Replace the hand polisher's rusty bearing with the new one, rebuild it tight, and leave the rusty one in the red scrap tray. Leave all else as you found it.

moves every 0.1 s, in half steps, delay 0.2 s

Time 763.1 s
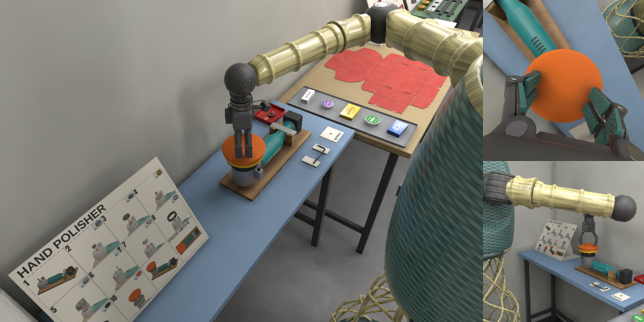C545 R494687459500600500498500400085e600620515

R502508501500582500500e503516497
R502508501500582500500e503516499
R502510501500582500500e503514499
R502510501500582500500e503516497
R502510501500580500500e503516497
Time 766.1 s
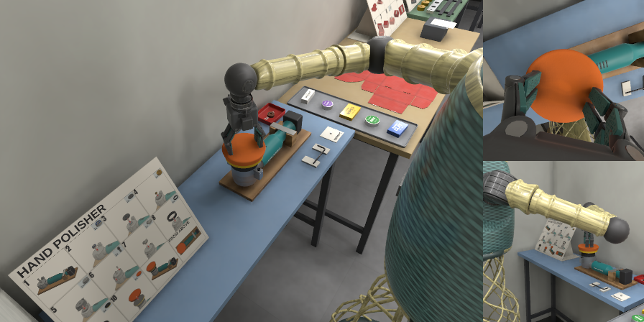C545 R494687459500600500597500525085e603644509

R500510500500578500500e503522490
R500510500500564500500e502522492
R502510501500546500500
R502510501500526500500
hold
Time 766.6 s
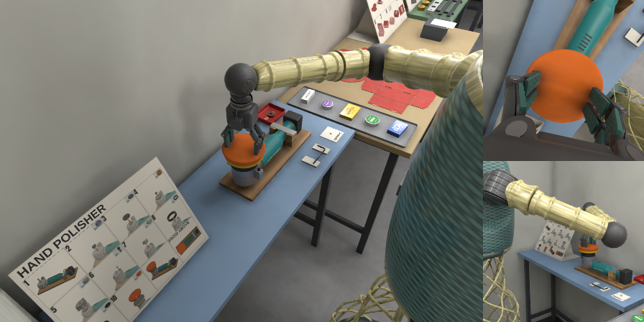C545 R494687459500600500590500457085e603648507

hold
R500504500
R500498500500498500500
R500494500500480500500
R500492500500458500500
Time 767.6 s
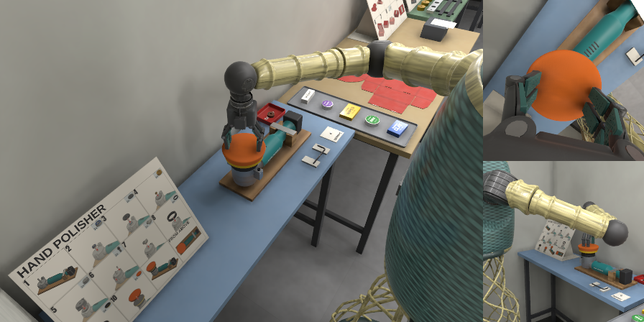C545 R494686459500600500600500494085e603645508

R500498500500398500500e500478508
R501500498500398500500e500478506
R501500498500398500500e500478506
R500500500498398499500e500480506
R498500499498398499500e498480506
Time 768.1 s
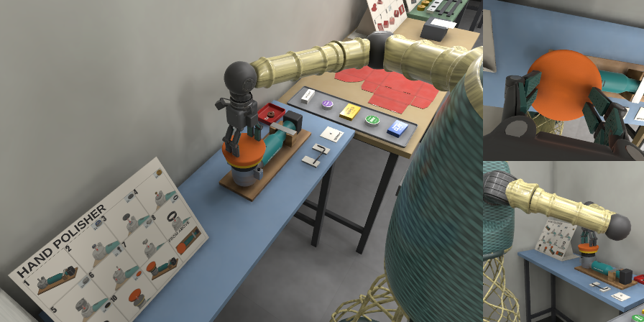C545 R494686459500600500562500578085e602639510

R498500499500398500500e498480506
R498498499500398500500e498482506
R499498497500398500500e498482506
R501500498500398500500e501482504
R500500500500398500500e501482504
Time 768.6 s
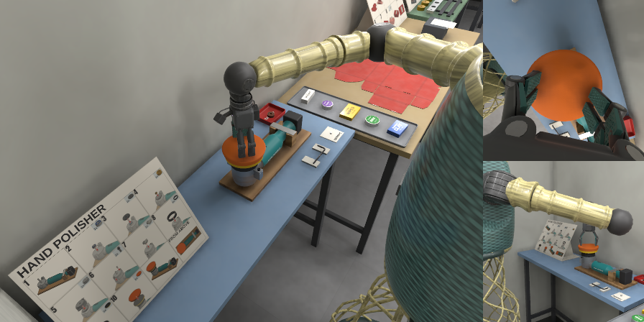C545 R494686459500600500471500596085e602634512

R500498500498400499500e499482504
R499500497498400499500e499484504
R498500499500398500500e499484504
R500500500500398500500e499484504
R501500498500398500500e499484504
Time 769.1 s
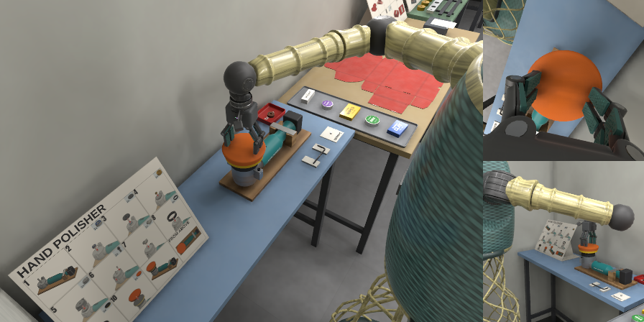C545 R494686459500600500405501532085e602629513

R499498497499398502500e499484504
R499498497500398500500e499486504
R500498500500398500500e499486504
R500500500500398500500e499484504
R500500500500398500500e499486502
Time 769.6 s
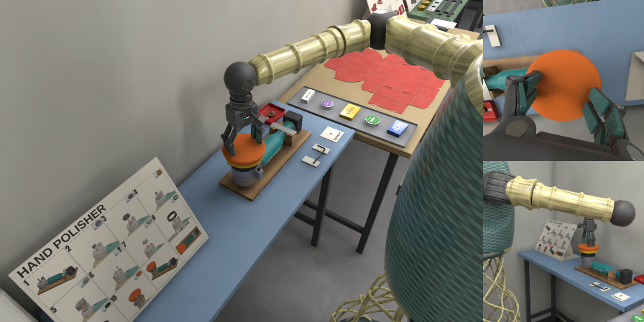C545 R494686459500600500420500441085e601625514

R500498500500402500500e497486501
R500500500500420500500e499488502
R500502500500442500500e499494502
R500504500500468500500
R501510498
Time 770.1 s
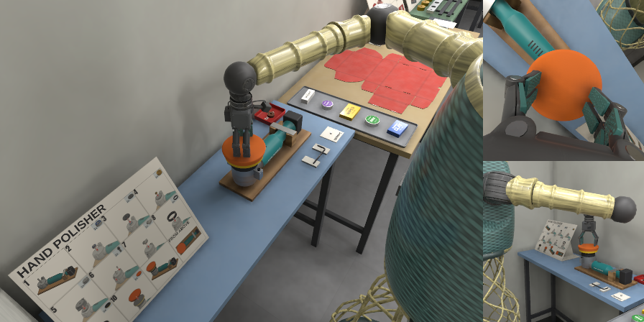C545 R494686459500600500496500400085e601621514

R501508498
R501508498
hold
R501510498500504500500
R501510498500518500500
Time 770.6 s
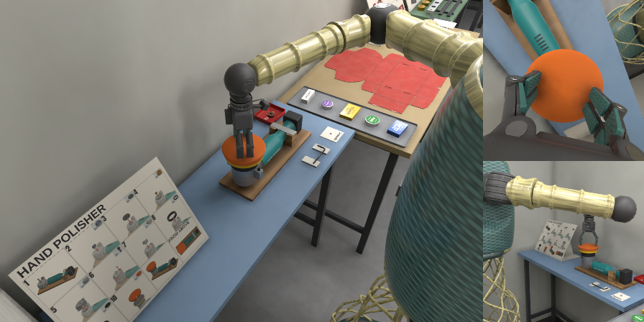C545 R494687459500600500510500401085e600621514

R503510499500534500500
R503510499498554499500e503516497
R503510499498570499500e505520497
R503510499500578500500e503518497
R503510499500580500500e503516497
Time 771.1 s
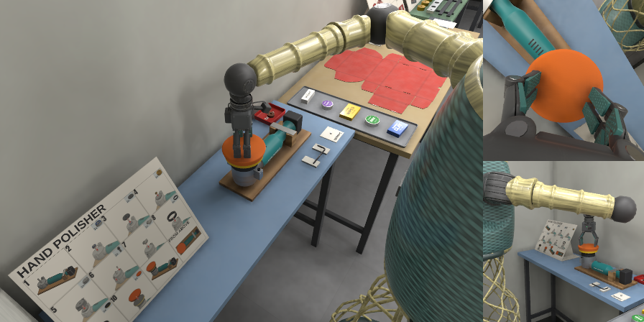C545 R494687459500600500487500401085e601621514

R503510499498580499500e503516497
R503510499498580499500e503518497
R503510499500580500500e503518497
R503510499500578500500e503518497
R503510499500578500500e503518497
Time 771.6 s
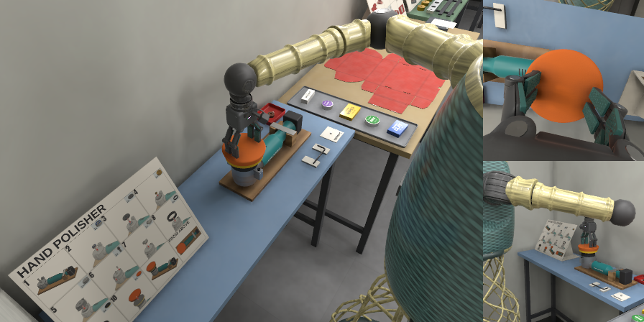C545 R494687459500600500424500435085e601625514

R503510499500580500500e503518497
R503510499500580500500e503516497
R503510499500578500500e503516497
R503510499500578500500e503518497
R503510499500580500500e503518497
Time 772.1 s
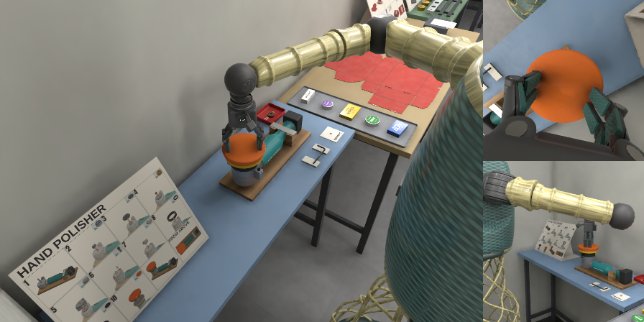C545 R494687459500600500400500502086e602628513

R501510498500580500500e502518494
R501510498500576500500e502518494
R503510499500562500500e503516497
R503510499500546500500e503514497
R503510499500526500500
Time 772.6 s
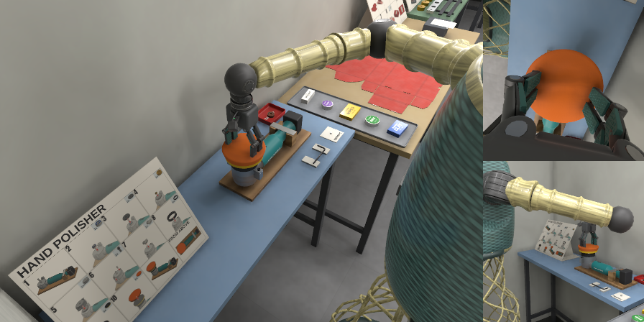C545 R494687459500600500426500567085e602632512

hold
hold
R500510500498510499500
R500510500498520499500
R501510498500532500500
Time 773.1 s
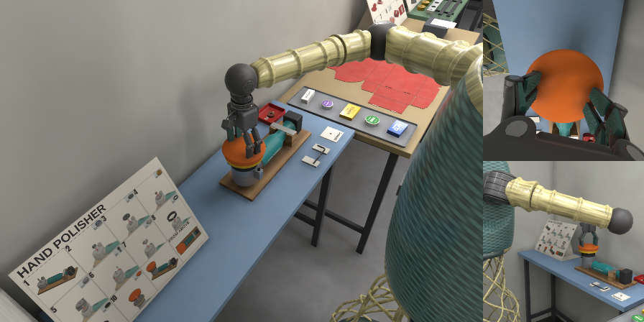C545 R494687459500600500441500581086e602633512

R501510498500540500500
R500510500500544500500e501516496
R500510500500544500500e501518496
R500510500500536500500e503514497
R500510500500526500500
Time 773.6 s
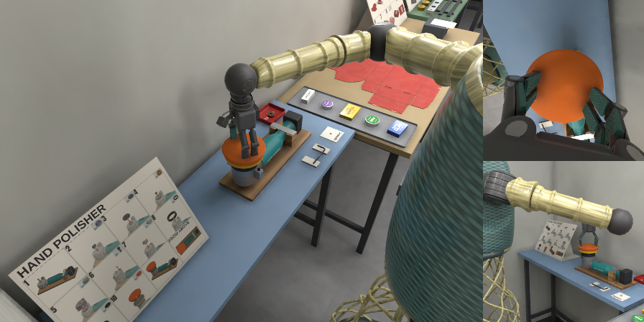C545 R494687459500600500467500594085e602634512

R500510500500516500500
hold
hold
R500504500
R500498500
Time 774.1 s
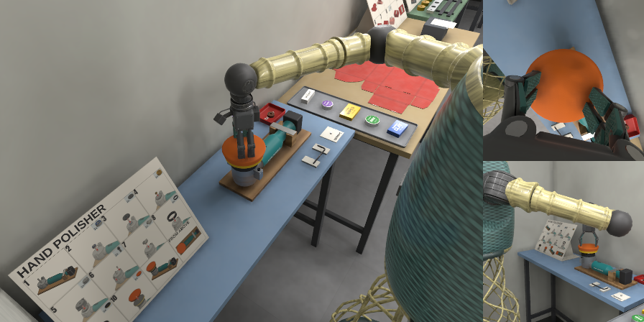C545 R494687459500600500485500599085e603635511

R500488500
R503478499502502501496
R505474497508494509497
R507476498514486515497
R511480499519482521500e529492509
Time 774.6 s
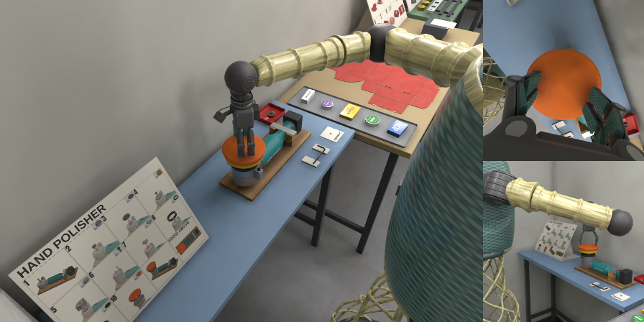C545 R495685459500600500486500599081e603634512

R515482500522482524495e535494509
R515484498524482524500e537492508
R516482497524480524496e539490508
R518484497523480522500e542492507
R519486500523480522500e546496506
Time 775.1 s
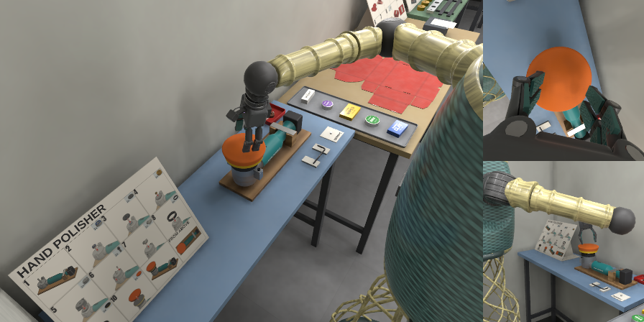C545 R498680459480597517473478594075e610631514

R518488497522480524500
R520494496522480524495
R522496496522480524500
R524502497522480524500
R524502497524480524500
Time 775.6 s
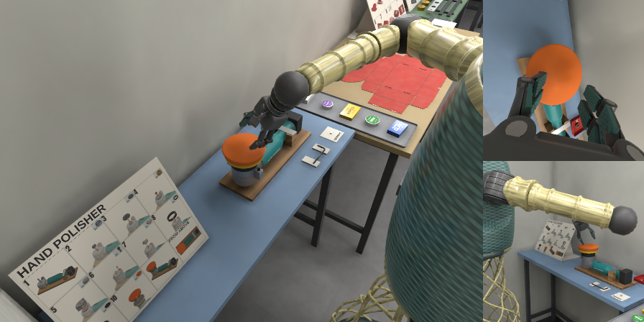C545 R502676459458586529464455582068e623630516

R522502496524480524496e564512495
R522502496522478524500e567514494
R524504497522480524500e571508493
R524502497524480524500e570506490
R522500496524480524495e568502490
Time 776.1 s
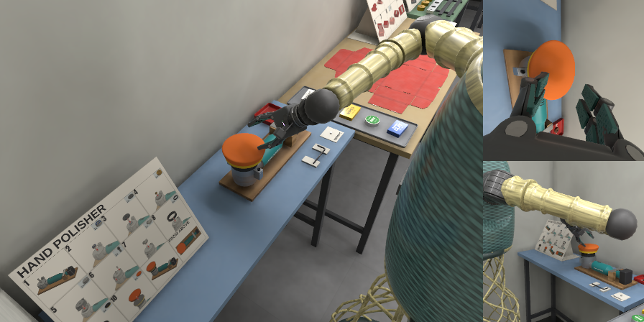C545 R509676458433565535463429561062e639631515

R522504496522480524500e569504488
R521504498522480524500e569502488
R521506498521478526500
R520510496523478526496
R520520496524480524500
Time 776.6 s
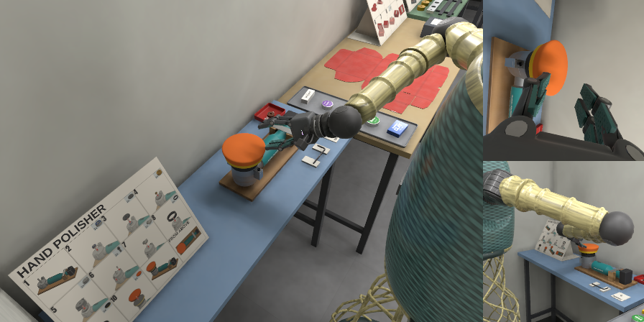C545 R515677457415541533472412537057e657632512

R520532496522480524500
R518538495522480524500
R517540499522480524496
R511540499521482521500
R504540499517484518500
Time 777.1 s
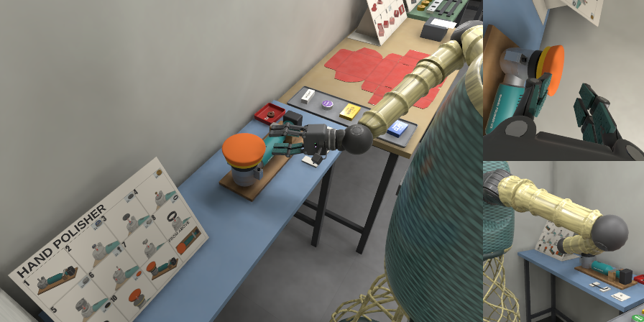C545 R520682456404517522486402515053e670634508

R494536498e495526494
R487530500503496503500
R485522500
R487516502
hold
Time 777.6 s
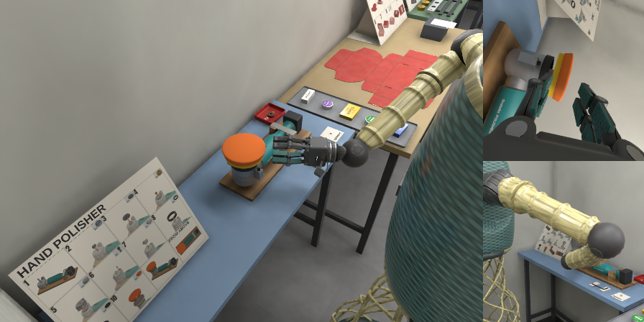C545 R521693456401500511500400500049e670640506

R498502499
hold
hold
hold
R496500499
R490498499
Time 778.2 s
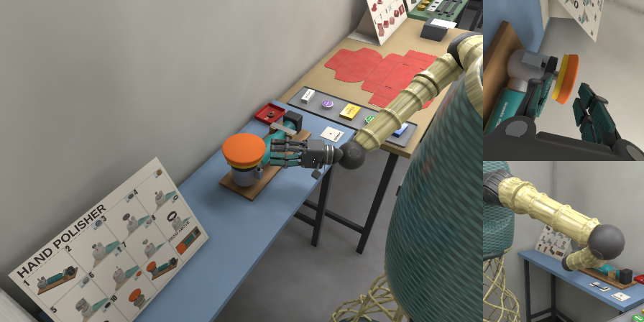C545 R519695456401500511500400500049e669641506

R483496501
R480496502
R481498500
R481500500
R481500500
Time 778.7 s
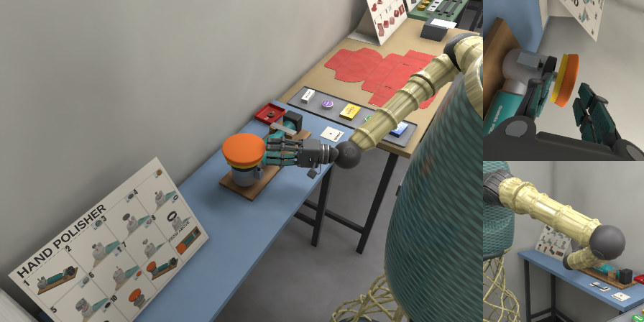C545 R516694457401500511500400500049e666642507

R480500502
R485500502
R489500501
hold
hold
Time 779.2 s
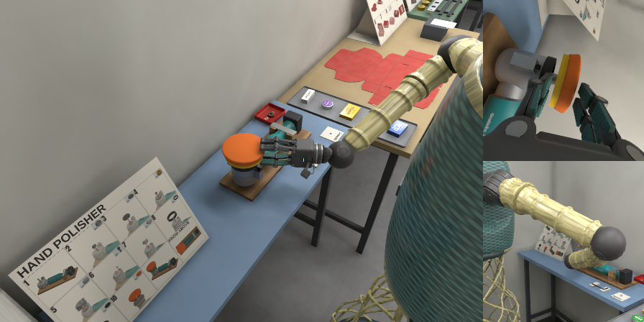C545 R511694457401500511500400500049e662644507

hold
R501500498500500500460
R501500498500500500460
R498500499500500500460
R498500499500500500465
hold
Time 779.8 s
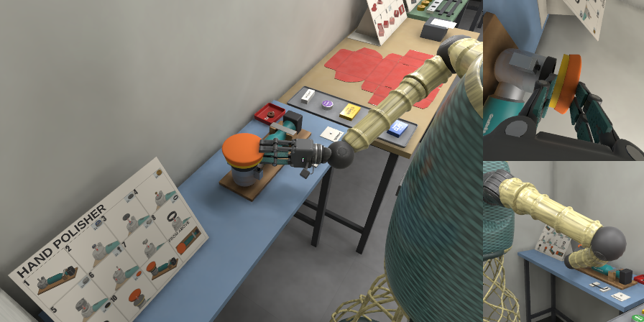C545 R511695457401500511500400500035e662644507

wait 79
R499500497500504500500
R499500496500508500500
R498500493500512500500
R497500491500516500500e486526491
R497500491500516500500e484530491
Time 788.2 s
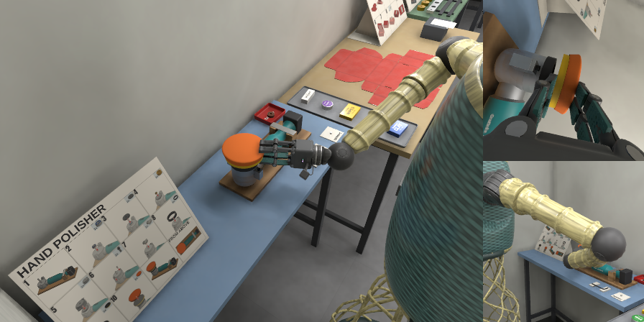C545 R511695457401500513500400500034e661645507

R497500491500516500500
R497500491500514500500
R498500493500510500500
R497500495
hold
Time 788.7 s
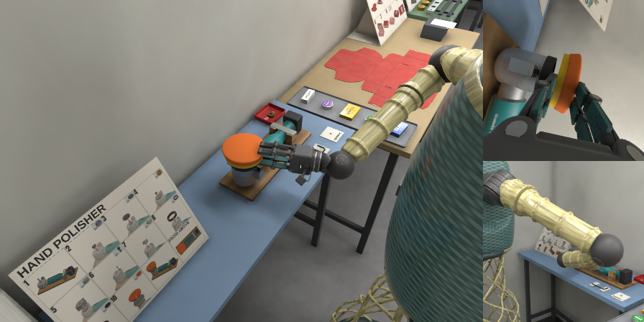C545 R511695455404500527500400500034e657651506

hold
hold
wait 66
R497500495500506500500
R496500492500510500500
R495500490500514500500
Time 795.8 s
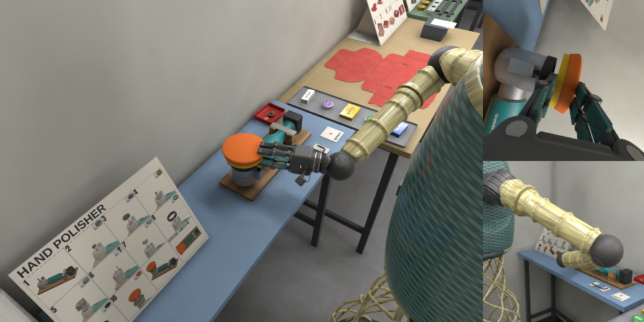C545 R510695455404500527500400500034e657652505

R495500488500516500500
R495500488500518500500
R495500488500516500500
R495500488500514500500
R497500491500510500500
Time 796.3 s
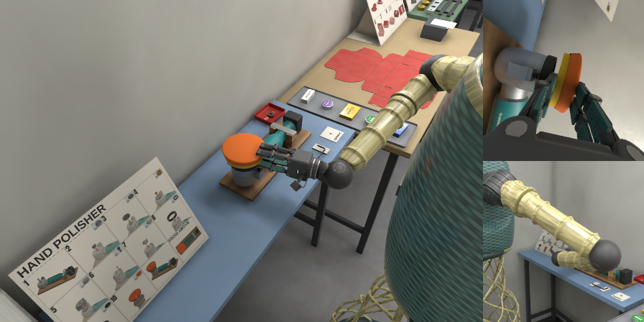C545 R510695453409500540500400500034e651658504

hold
hold
hold
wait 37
R497498491500504500500
R495498490500506500500
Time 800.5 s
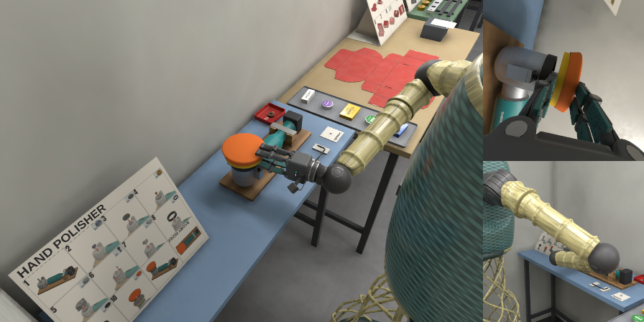C545 R510695452411500545500400500034e648661502

R495498488500510500500
R494500486500510500500e482530484
R493500483500510500500
R491500482500510500500
R491500481500508500500
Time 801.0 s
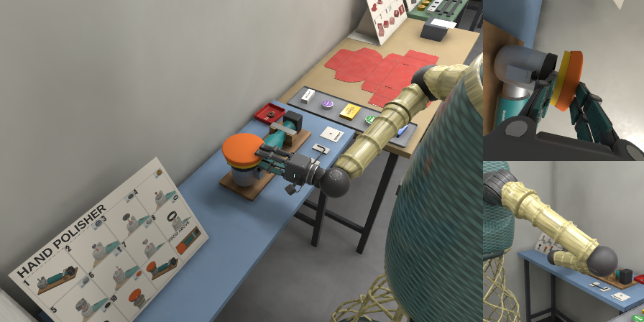C545 R509695452414500551500400500035e646665501

R491498481500506500500
hold
hold
hold
hold
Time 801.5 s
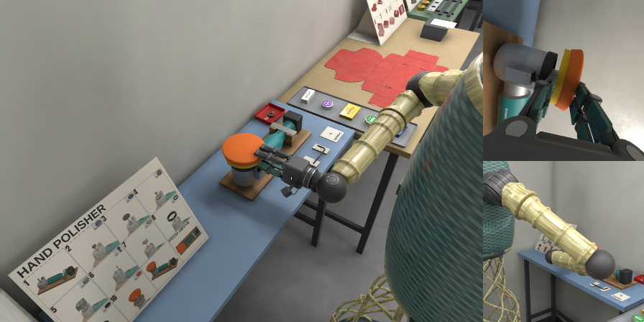C545 R509695452418500558500400500035e642670498

hold
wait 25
R493498487
R495498490
R498498493
R500498494500496500514
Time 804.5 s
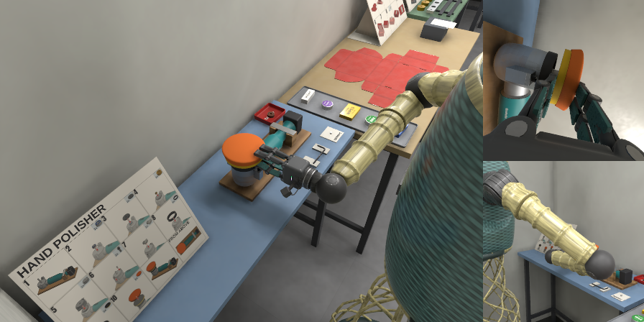C545 R509695451419500558500400500034e642670498

R500498494500498500508
hold
hold
R501500503500498500506
R504498499
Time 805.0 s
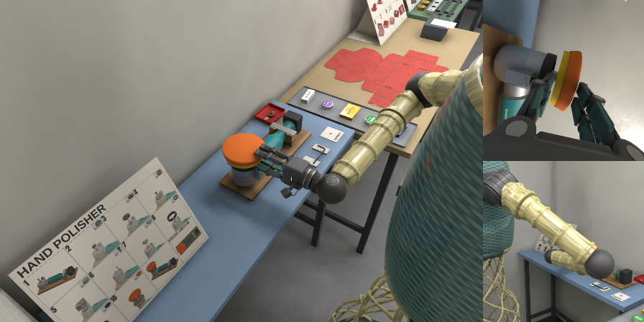C545 R509694451418500558500400500043e642670498

R506498494
R507500492
R509500492
R511500493
R514500490
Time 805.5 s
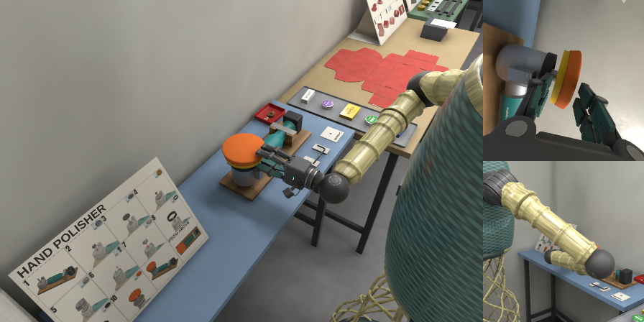C545 R510694450418500557500400500048e643669498

R519500485
R525500481500500500505e517506493
R527500479e517508493
R530496478498502499516e513510493
R537490474495508494500e507516490
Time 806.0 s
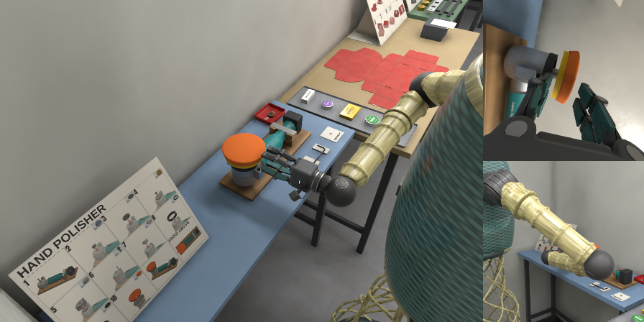C545 R515694447418500557500400500049e645670497

R546482468494514492512e502524482
R539478456492518493500e484540472
R525476447492520493512e461556463
R508474440490520491500e439568454
R499474437490518491511e430576442
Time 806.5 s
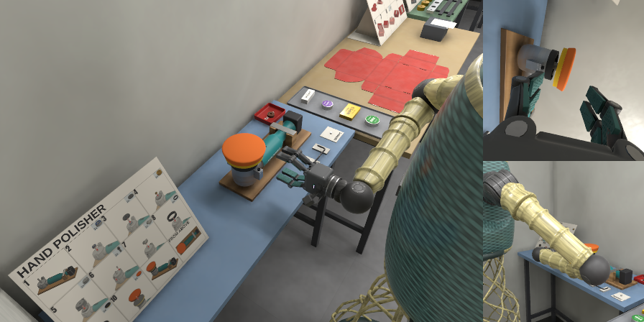C545 R525691439423506564496400505076e646675494

R497474434492518491500e442592419
R499476435492520491511e461606391
R499474435492520491500e469610371
R501476437492518491506e474602362
R500482448494516494500e482582375
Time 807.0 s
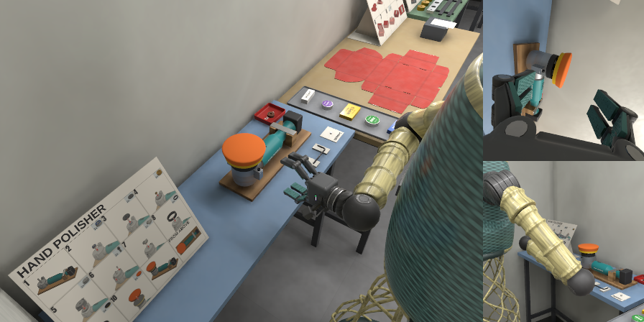C545 R526684422436518575489402515106e633697475

R499488462495512496500e492558399
R500494479e499530443
hold
hold
hold
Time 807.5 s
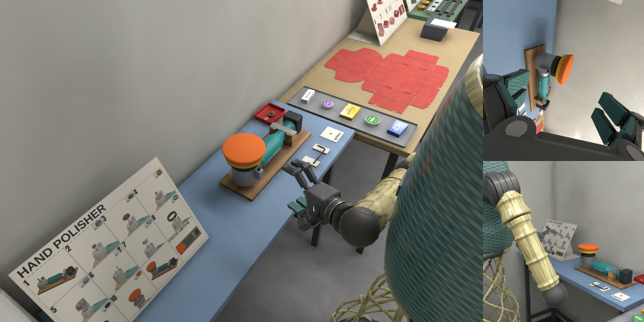C545 R527680411446527580485404522112e629716447

hold
hold
hold
hold
hold
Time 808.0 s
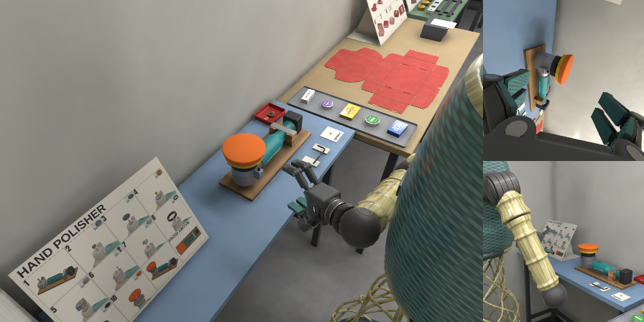C545 R527680411446526580486403522112e629716447

hold
hold
hold
hold
hold
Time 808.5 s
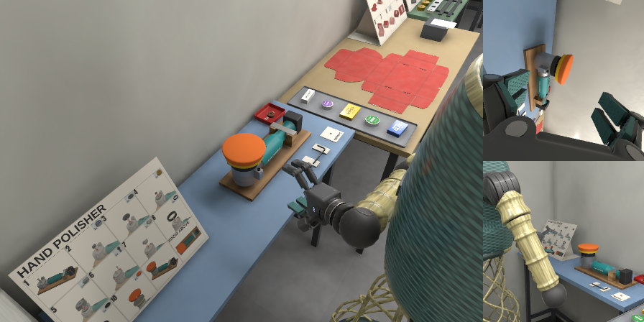C545 R527680411446526580486403522112e629716447

done
